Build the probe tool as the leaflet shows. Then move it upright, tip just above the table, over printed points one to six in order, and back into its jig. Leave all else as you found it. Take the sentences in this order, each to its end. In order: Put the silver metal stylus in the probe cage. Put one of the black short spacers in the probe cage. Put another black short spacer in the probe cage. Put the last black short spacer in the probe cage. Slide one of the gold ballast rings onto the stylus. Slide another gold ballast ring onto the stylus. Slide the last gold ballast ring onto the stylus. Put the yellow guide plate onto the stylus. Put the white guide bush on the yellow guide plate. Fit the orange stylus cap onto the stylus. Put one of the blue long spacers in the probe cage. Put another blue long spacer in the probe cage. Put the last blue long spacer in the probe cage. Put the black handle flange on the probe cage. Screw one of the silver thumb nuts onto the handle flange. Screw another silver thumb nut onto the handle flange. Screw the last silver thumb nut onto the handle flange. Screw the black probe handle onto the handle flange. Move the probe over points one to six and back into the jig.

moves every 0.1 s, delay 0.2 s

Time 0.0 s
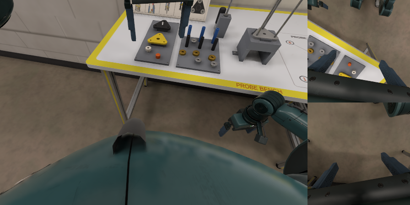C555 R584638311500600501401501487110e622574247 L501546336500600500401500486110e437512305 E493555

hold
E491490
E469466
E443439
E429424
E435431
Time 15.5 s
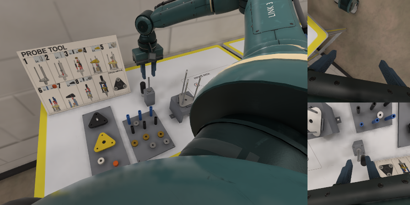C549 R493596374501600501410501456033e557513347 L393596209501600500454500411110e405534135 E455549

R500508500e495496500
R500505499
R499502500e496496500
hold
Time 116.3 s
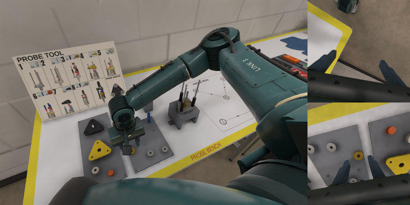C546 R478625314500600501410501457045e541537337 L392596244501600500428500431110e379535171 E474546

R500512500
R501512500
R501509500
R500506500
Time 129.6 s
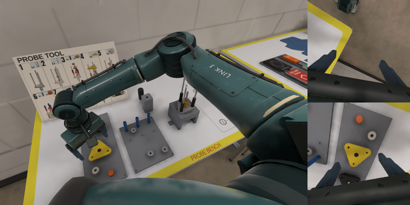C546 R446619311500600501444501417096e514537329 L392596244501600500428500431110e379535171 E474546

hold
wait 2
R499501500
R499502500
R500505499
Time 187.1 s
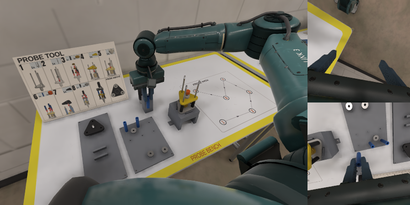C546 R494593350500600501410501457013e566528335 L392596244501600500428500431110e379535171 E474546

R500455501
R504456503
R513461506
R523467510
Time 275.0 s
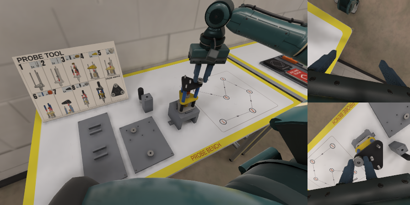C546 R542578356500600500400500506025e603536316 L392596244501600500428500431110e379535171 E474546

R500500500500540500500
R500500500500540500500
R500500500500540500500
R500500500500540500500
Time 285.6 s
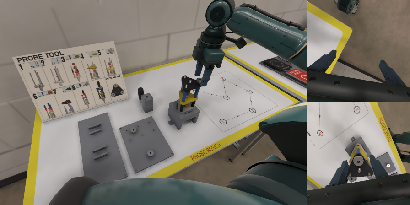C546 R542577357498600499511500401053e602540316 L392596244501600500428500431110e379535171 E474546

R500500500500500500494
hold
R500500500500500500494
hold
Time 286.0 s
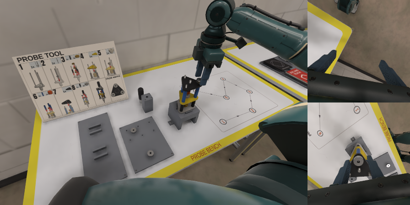C546 R542577357498600499511500401041e602540316 L392596244501600500428500431110e379535171 E474546

R500500500500500500494
hold
R500500500500500500494
hold
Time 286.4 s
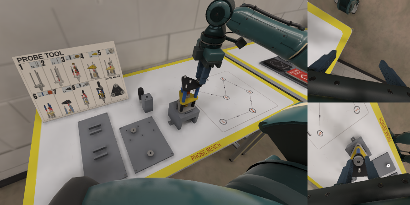C546 R542577357498600499511500401029e602540316 L392596244501600500428500431110e379535171 E474546

R500500499499500500494
hold
R500500499500500500494
hold
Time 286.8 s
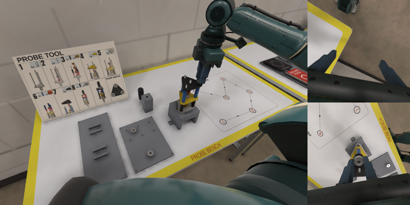C546 R542577357498600499511499401025e602540316 L392596244501600500428500431110e379535171 E474546

R500500500
hold
hold
hold
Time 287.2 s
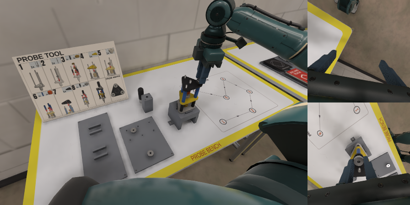C546 R542577357498600499511499401024e602540316 L392596244501600500428500431110e379535171 E474546

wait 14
R500500500500509500500
R500500500500525500500
R500500500500536500500
R500500499500539500500
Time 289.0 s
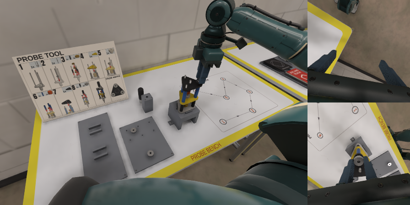C546 R542577357498600499501499400024e602540316 L392596244501600500428500431110e379535171 E474546

R500500499500540500500
R499500500500540500500
R499500500500540500500
R500500500500540500500
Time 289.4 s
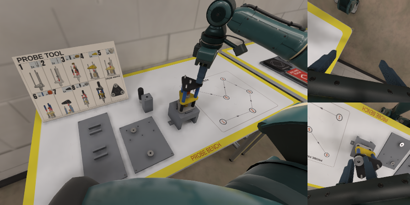C546 R542577356498600500452499412024e603540316 L392596244501600500428500431110e379535171 E474546

R500500500500540500500
R500500500499540500500
R500500500499540500500
R499500500500541500500
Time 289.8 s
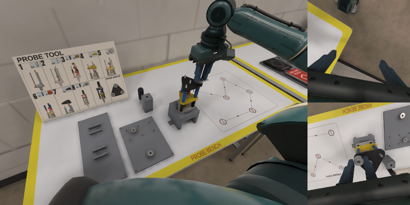C546 R542577356499600501408499461024e603541316 L392596244501600500428500431110e379535171 E474546

R499500500500541500500
R499500500500540500500
R500500500500540500500
R500500500500540500500
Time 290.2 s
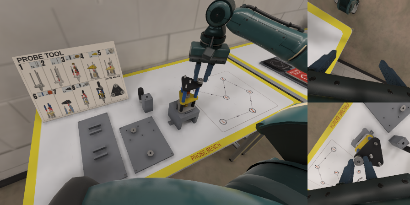C546 R541577356500600501402499521024e602541316 L392596244501600500428500431110e379535171 E474546

R500500500500540500500
R500500500500540500500
R500500500500540500500
R500500500500540500500
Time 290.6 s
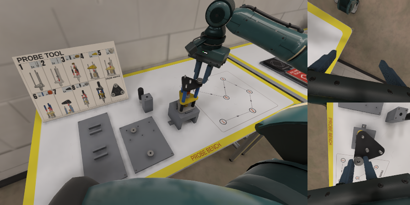C546 R541577356500600501431499572024e602541316 L392596244501600500428500431110e379535171 E474546

R500500500500540500500
R500500500500531500500
R500500500500516500500
hold
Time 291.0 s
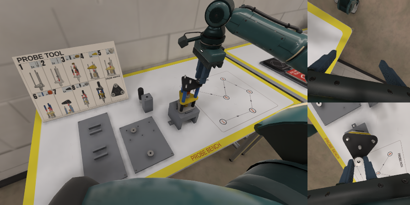C546 R541577357501600501481499598024e602542316 L392596244501600500428500431110e379535171 E474546

hold
R500500500500500500534
hold
hold
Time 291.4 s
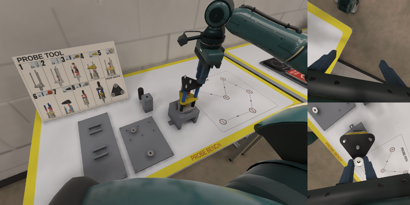C546 R541577357501600501490499599024e602542317 L392596244501600500428500431110e379535171 E474546

hold
hold
hold
hold
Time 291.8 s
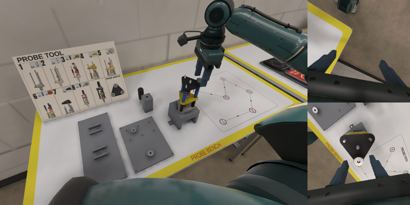C546 R541577357501600501490500599054e602542317 L392596244501600500428500431110e379535171 E474546

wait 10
R500500500500493500500
R500500500500481500500
R500500500500472500500
R500500500500469500500
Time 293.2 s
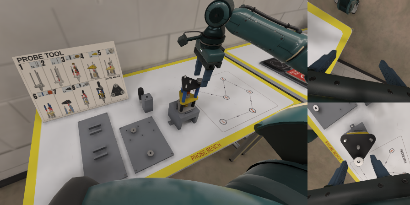C546 R541577357501600501482499598058e602542317 L392596244501600500428500431110e379535171 E474546

R500500500500469500500
R500500500500469500500
R500500500500469500500
R500500500500469500500
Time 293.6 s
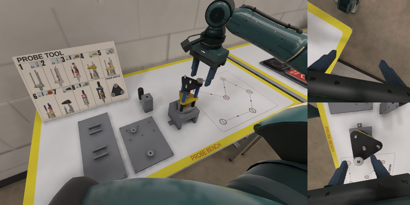C546 R541577357501600501440499580058e602542316 L392596244501600500428500431110e379535171 E474546

R500500500500469500500
R500500500500469500500
R500500500500469500500
R500500500500469500500
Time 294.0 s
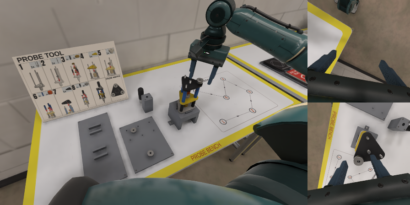C546 R541577356500600501411499545058e602542316 L392596244501600500428500431110e379535171 E474546

R500500500500469500500
R500500500500469500500
R500500500500469500500
R500500500500469500500
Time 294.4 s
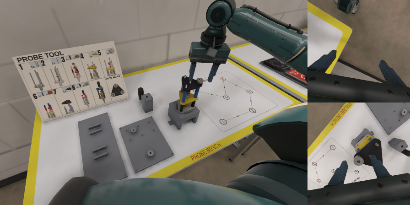C546 R542577356499600501400499500058e602543316 L392596244501600500428500431110e379535171 E474546

R500500500500469499500
R500500500500469499500
R500500500500469500500
R500500500500469500500
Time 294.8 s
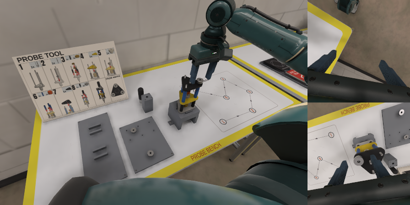C546 R542577356499600501411500455058e602543316 L392596244501600500428500431110e379535171 E474546

R500500500500469500500
R500500500500469500500
R500500500500469500500
R500500500500469500500
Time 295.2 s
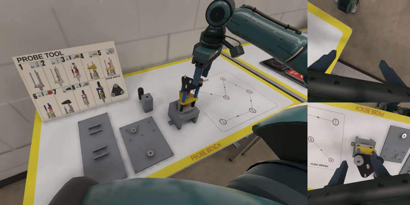C546 R542577357499600500440500420058e602543317 L392596244501600500428500431110e379535171 E474546

R501501500500469500500
R501501500500469500500
R500500500500469500500
R500499499500476500500
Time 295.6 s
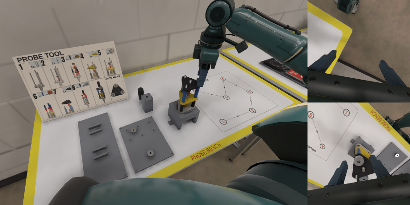C546 R542577357499600500477499403058e601543317 L392596244501600500428500431110e379535171 E474546

R500500499500488500500
hold
hold
hold
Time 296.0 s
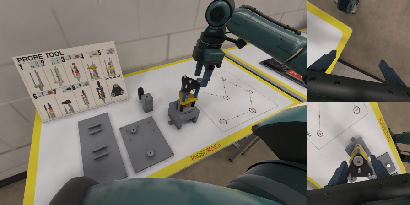C546 R542577357499600499511499401058e601543317 L392596244501600500428500431110e379535171 E474546

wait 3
R500500501500500500494
hold
R500500500500500500494
R500499499500500500494
hold
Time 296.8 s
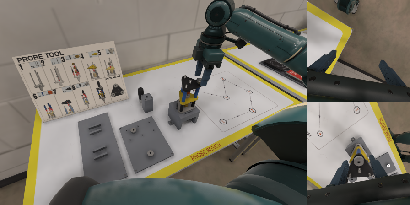C546 R542577357499600499510499401052e601543317 L392596244501600500428500431110e379535171 E474546

R500500500500500500494
hold
R500500500500500500494
R500500500
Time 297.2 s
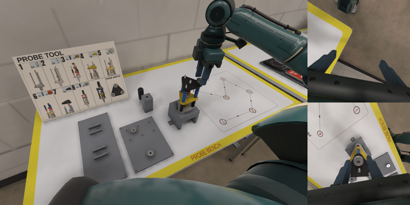C546 R542577357499600499510499401040e601543317 L392596244501600500428500431110e379535171 E474546

R500500500500500500494
hold
R500500500500500500494
hold
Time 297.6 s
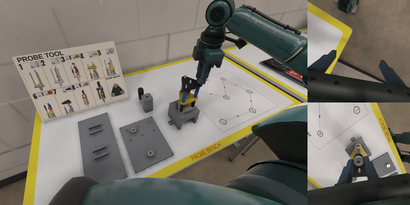C546 R542577357499600499510499401028e601543317 L392596244501600500428500431110e379535171 E474546

R500500500500500500494
hold
R500500500500500500494
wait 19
R500500500500509500500
R500500500500525500500
R500500500500536500500
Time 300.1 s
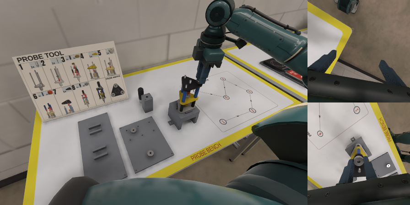C546 R542577357499600499510499401024e601543317 L392596244501600500428500431110e379535171 E474546

R500500500500540500500
R500500500500540500500
R500500500500540500500
R500500500500540500500
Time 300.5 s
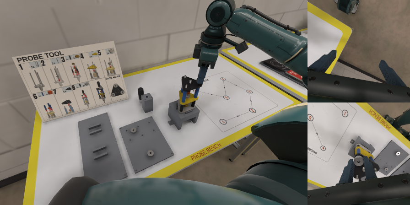C546 R542577357499600500465499406024e601544317 L392596244501600500428500431110e379535171 E474546

R500500500500540500500
R500500500500540500500
R500500500500540500500
R500500500500540500500
